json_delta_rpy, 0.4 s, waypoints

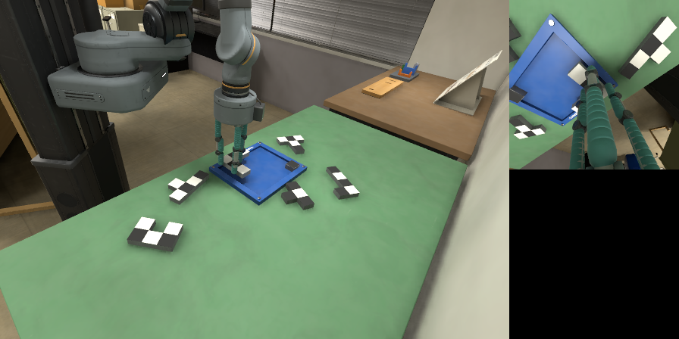R 395 -104 54, 0 0 -100, -64 -77 0, 46. Base. Camera 441 -696 478, 3 80 -60, 99 4 9

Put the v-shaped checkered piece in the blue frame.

{"arm": {"position": {"x": -0.7, "y": -0.9, "z": -3.0}, "rotation": {"roll": 0.0, "pitch": 0.0, "yaw": 0.5}, "grip": 0.31}, "base": {"forward": 0.0, "left": -0.1, "turn_left": 0.0}}
